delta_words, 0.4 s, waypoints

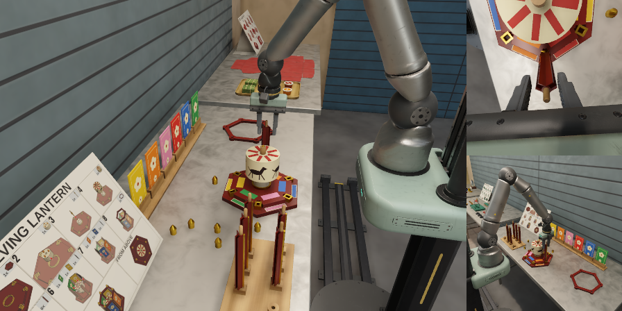R 108 521 1023, 0 100 -1, -99 0 17, 37. Base. Camera 1514, 0 52 86, 100 0 0

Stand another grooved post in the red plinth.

R up 26 near 1 tipaway 0
